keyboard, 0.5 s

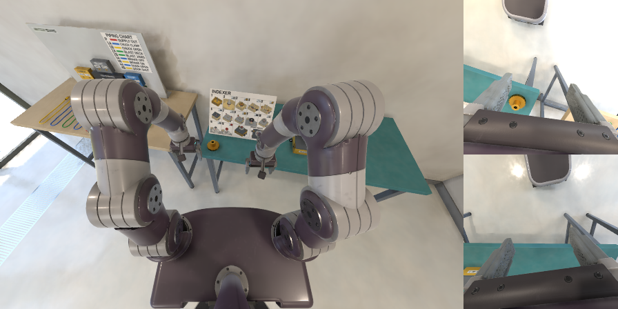R 121 620 317, 0 100 0, -100 0 0, 94. L -197 611 380, 0 100 0, -100 0 0, 94. Base. Head 0 57. Camera 859, 0 84 54, 100 0 0

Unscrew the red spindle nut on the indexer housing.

R> w1 L> w1 B 75 -120 -3.2
